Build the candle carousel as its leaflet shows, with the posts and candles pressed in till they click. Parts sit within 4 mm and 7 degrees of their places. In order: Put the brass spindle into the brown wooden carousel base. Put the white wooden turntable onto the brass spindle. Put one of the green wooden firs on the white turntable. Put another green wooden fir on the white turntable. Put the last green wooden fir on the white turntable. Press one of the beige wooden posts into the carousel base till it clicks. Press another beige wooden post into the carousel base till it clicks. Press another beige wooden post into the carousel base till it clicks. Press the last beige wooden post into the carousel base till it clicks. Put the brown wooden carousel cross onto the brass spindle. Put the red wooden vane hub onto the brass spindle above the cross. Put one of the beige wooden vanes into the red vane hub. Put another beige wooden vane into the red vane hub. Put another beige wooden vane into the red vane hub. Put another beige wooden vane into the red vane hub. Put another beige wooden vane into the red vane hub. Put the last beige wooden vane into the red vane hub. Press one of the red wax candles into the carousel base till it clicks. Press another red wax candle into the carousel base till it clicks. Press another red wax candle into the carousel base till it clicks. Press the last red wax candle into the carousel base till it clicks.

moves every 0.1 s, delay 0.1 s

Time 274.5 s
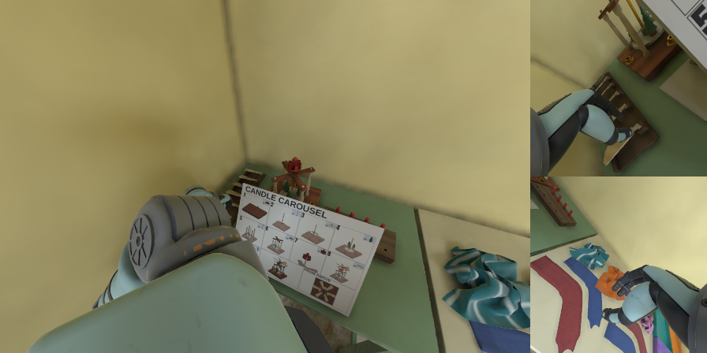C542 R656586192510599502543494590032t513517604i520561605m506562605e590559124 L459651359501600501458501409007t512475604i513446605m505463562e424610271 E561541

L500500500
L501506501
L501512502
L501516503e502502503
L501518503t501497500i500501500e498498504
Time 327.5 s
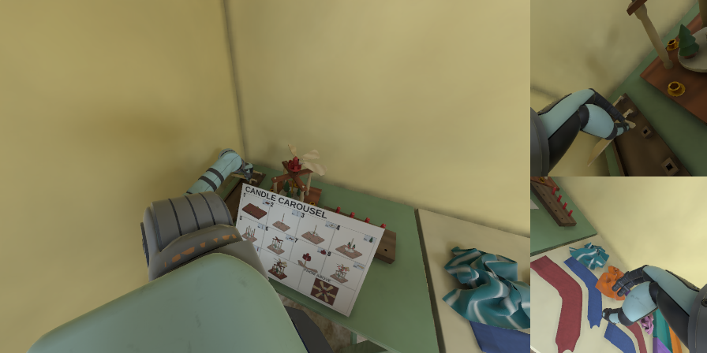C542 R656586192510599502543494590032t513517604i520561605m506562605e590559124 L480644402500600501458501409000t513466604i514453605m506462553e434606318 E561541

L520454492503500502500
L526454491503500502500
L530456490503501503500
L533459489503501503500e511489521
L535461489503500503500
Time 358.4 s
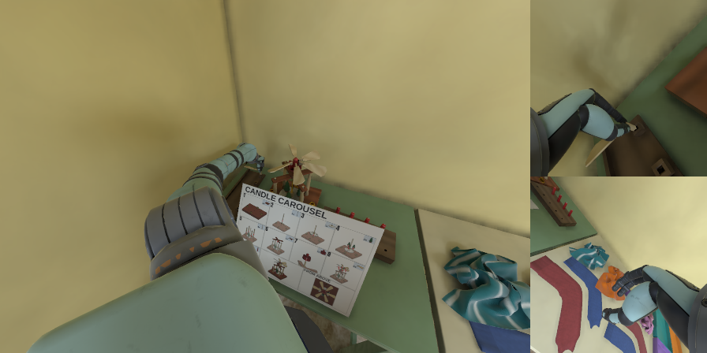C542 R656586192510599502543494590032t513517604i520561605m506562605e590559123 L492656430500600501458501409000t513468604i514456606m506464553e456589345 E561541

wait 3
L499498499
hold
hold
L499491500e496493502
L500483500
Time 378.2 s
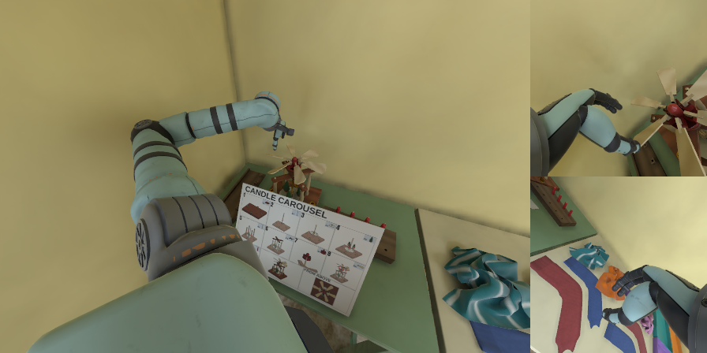C542 R656586192510599502543494590032t513517604i520561605m506562605e590559124 L513589391498599515463514408061t513496605i520425606m505421605e433554342 E561541

L541506488492508485500t500489500i500510500m500512500
L545508485491509486500t500496500i500505500m500507500
L547508482491508488500t500497500i500504500m500505500e522495512
L546506479491507490500m500501500e525504513
Re500499500 L544502472493505494500t501488497i500507498m500505498e529516514
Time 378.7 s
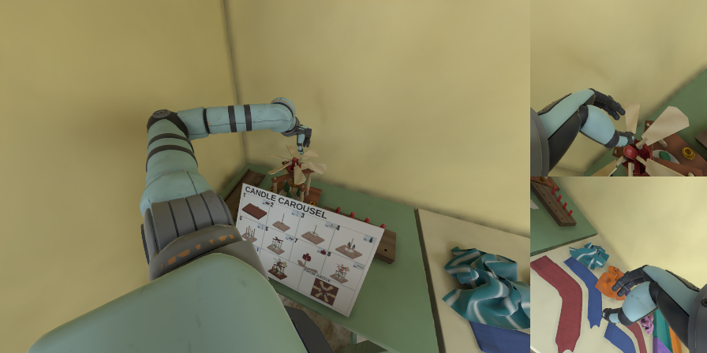C542 R656586192510599502543494590032t513517604i520561605m506562605e590559124 L536592384523597500452511413031t512482605i520439606m505438605e443550348 E561541

L542498466495503498500t500497500i500502500m500501500e535524514
L541494462497501502500t500502500i500499500m500501500
L540491460499499505500m500500501
L538487458501497507500
L536487456504496509500
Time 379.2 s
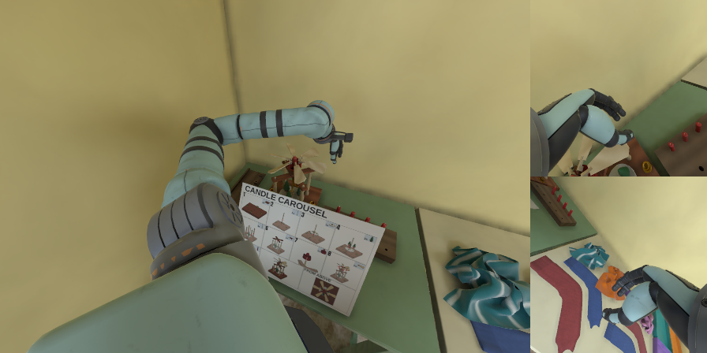C542 R656585192510599502543494590032t513517604i520561605m506562605e590558123 L562591364525596489449503414025t513479604i520442605m505441605e464559355 E561541

L536487458507495508500
L539487462509494507500
L542492466512494504500
L544499469515495499500
L543507474517497495500
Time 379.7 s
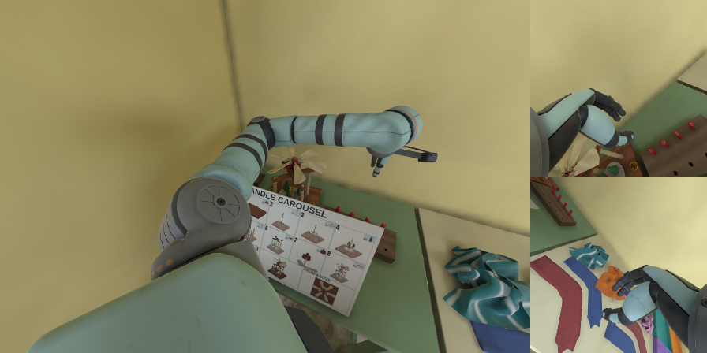C542 R656586192510599502543494590032t513517604i520561605m506562605e589558123 L583586344512599505457509410027t513481604i520441605m505441605e501559354 E561541

L542515481517499492500
L542522487515502490500
L540528492512506489500
L531530497507511489500
L521530502502514491500
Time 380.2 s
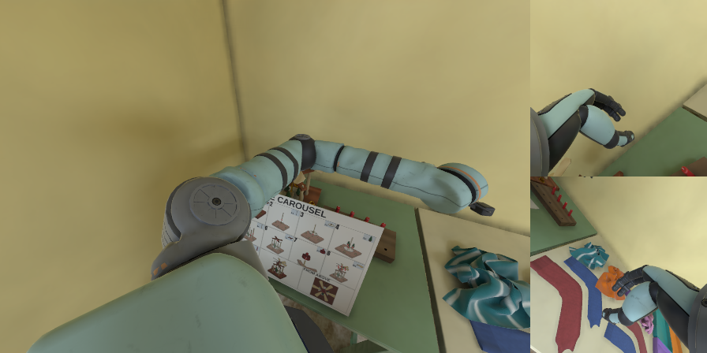C542 R656586192510599502543494590032t513517604i520561605m506562605e589558123 L608596335525591532460540417027t513481604i520441605m505441605e523567342 E561541

L511529505496515495500e488501507
L504527507492516498500
L499524509489516500500
L496523509488516502500
L493522509488515504500
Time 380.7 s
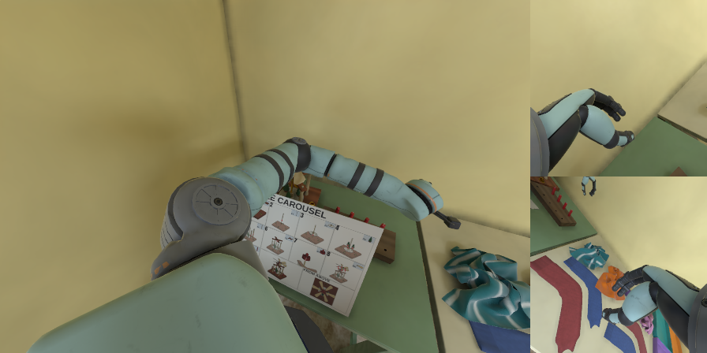C542 R656586192510599502543494590032t513517604i520561605m506562605e589559123 L616610335538590520444539427027t513481604i520441605m505441605e518569345 E561541

L492521509487514506500
L491520509487514507500
L490519509488514507500
L490519509490513507500e497492503
L491518507491510506500e501493501
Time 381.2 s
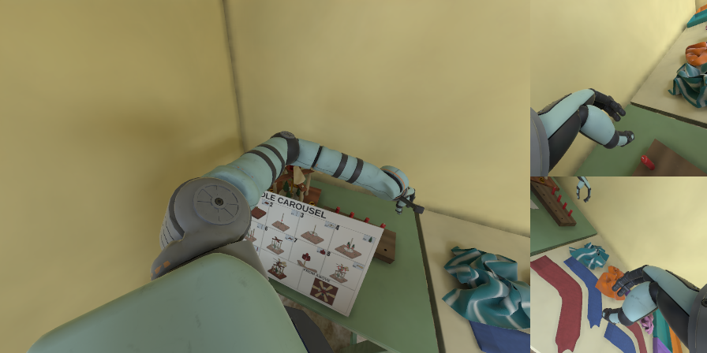C542 R656586192510599502543494590032t513517604i520561605m506562605e589559123 L613623337529595489423516438027t513481604i520441605m505441605e511567349 E561541

L493516506494507505500
L495515504496505503500
L497507502
hold
L498499500
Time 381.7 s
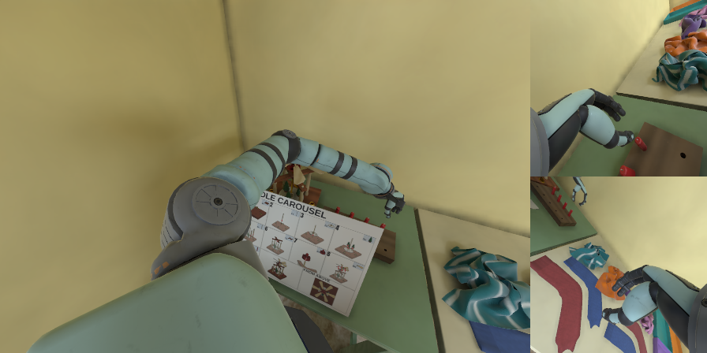C542 R656586192510599502543494590032t513517604i520561605m506562605e589559123 L610633339517595474414502450027t513481604i520441605m505441605e512566349 E561541

hold
hold
L498508499500500501500
L496517498
L496524497
L497527497499500500500
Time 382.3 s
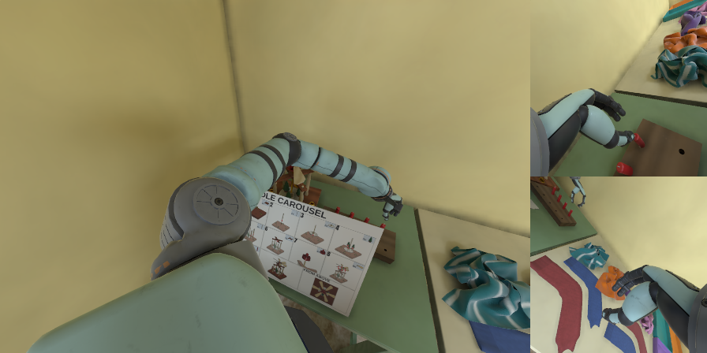C542 R656586192510599502543494590032t513517604i520561605m506562605e589559123 L609637339516595474414501450027t513481604i520441605m505441605e512569348 E561541

L497529498
L497527500t500497500i500502500m500502500
L498522500t500495500i500504500m500505500
L498516500
L499508501t500496500i500504500m500505500
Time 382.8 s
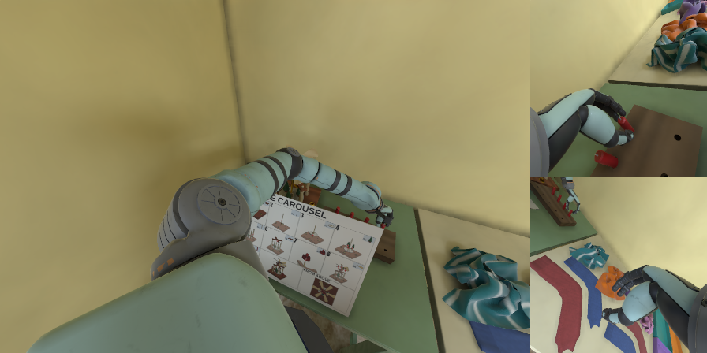C542 R656586192510599502543494590032t513517604i520561605m506562605e589559123 L608652338516595473414500450023t513479604i520443605m505443605e514578344 E561541

Lt500497500i500504500m500505500
Lt500497500i500504500m500505500
L498498500t500496500i500504500m500505500
Lt500496500i500504500m500505500
Lt500496500i500505500m500501500
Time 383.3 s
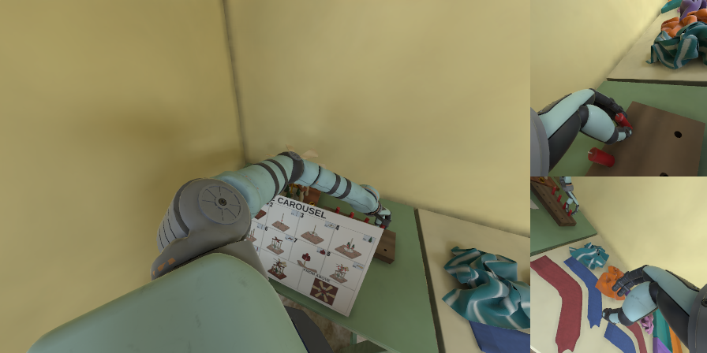C542 R656586192510599502543494590032t513517604i520561605m506562605e589559123 L608655338516595473414500450012t513474604i520448605m505450605e514579343 E561541

Lt499500500i500502500m500501499
Lt500496498i500501499m500503498
L499497499t500496499
L498491499t501495499i500502499m500504499
L498482500
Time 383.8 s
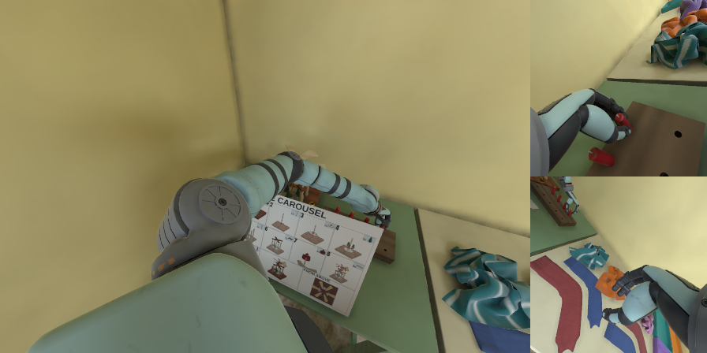C542 R656586192510599502543494590032t513517604i520561605m506562605e589559123 L608655338516595473414500450009t513472604i520450605m505451605e514579343 E561541

L497472500500501500500
L495464500e494476511
L492457501500501500500
L487454504500502500500
L480455505500503500500
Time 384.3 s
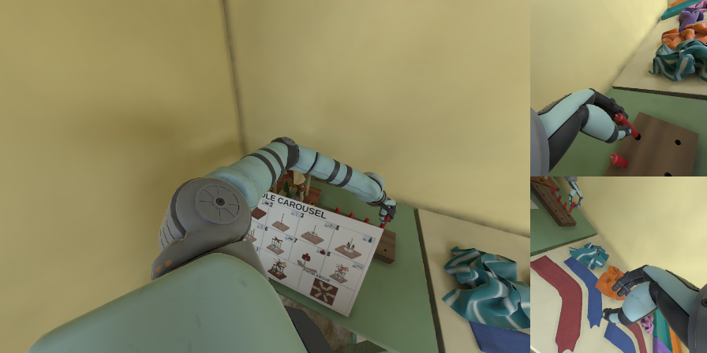C542 R656586192510599502543494590032t513517604i520561605m506562605e589559123 L607641338516595474413501450008t513472605i520451605m506452606e510569349 E561541

L475457505
L473457505499502500500
L471458505
L470459503499500501500
L469459502499499501500
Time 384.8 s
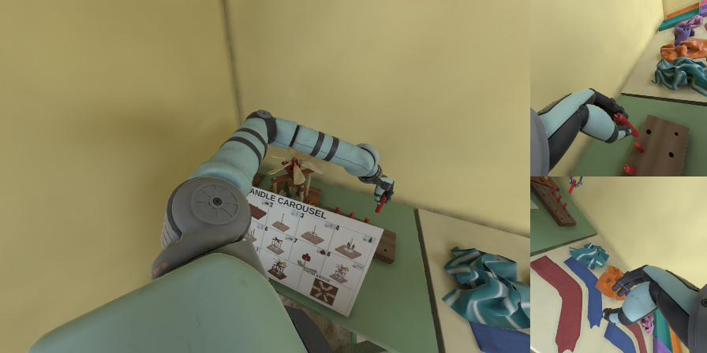C542 R656586192510599502543494590032t513517604i520561605m506562605e589559123 L594616341516595473412502453008t513472605i520451605m506452606e495554356 E561541

L468459502
L468460503500498501500
L471463503
L474468502499499500500
L480474502
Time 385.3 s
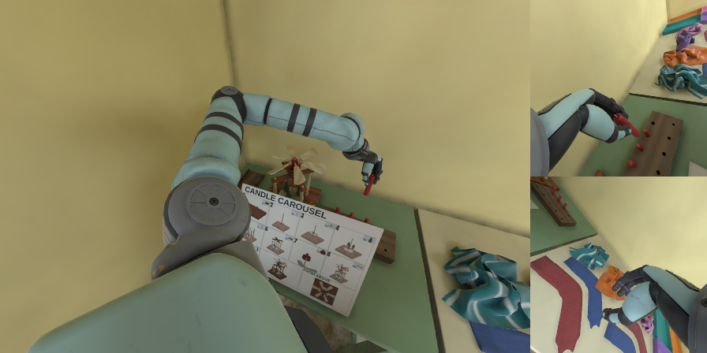C542 R656586192510599502543494590032t513517604i520561605m506562605e590559123 L578595343516595474413501450008t513472605i520451605m506453605e478540356 E561541

L485481502
L491489501
L497495501
hold
hold
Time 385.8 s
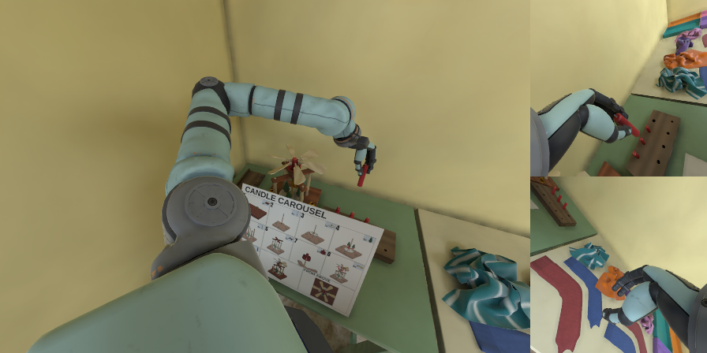C542 R656586192510599502543494590032t513517604i520561605m506562605e590559123 L571586344517595473413501450008t513472605i520451605m506453605e470535355 E561541

hold
hold
Lm500502500
Lt500496499
hold
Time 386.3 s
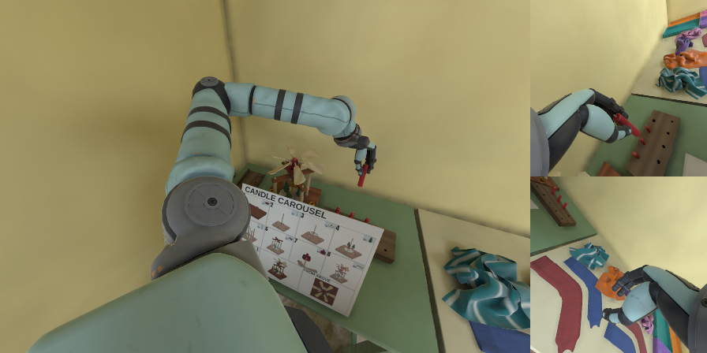C542 R656586192510599502543494590032t513517604i520561605m506562605e590559123 L571586344516595473413501450008t513472605i520451605m506453606e470535355 E561541

hold
Lt500497499
Le499510502
Lm500501499e500517503
Le501519503
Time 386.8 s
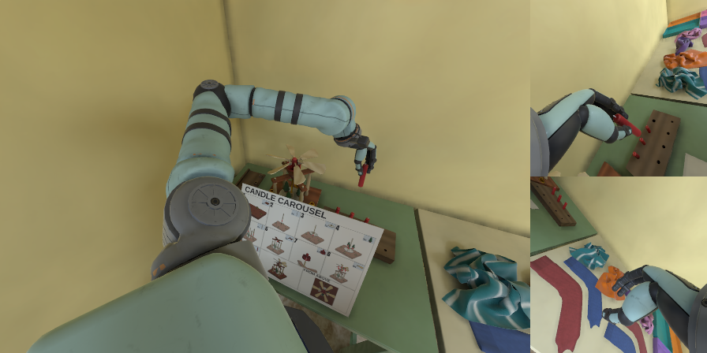C542 R656586192510599502543494590032t513517604i520561605m506562605e590559123 L571586344516595473413501450008t513473604i520451605m506453606e470537355 E561541

Li499501500e502522503
Re501501501 Le502526503
Re501501501 Le503529502
Le505532501
Le506534500
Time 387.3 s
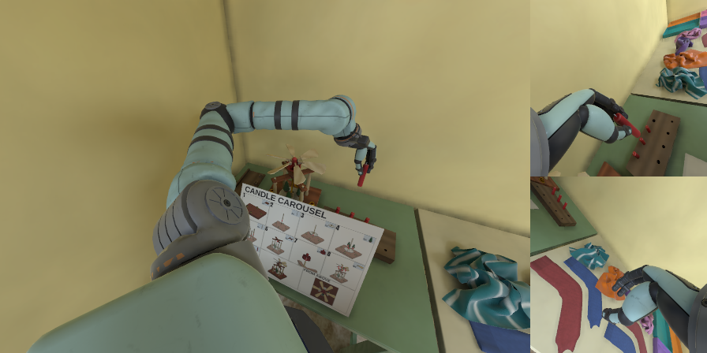C542 R656586192510599502543494590032t513517604i520561605m506562605e590559123 L571586344516595473413501450008t513472604i520450606m506452606e470550357 E561541

Le506530499
hold
hold
hold
hold
L492498509500502501500
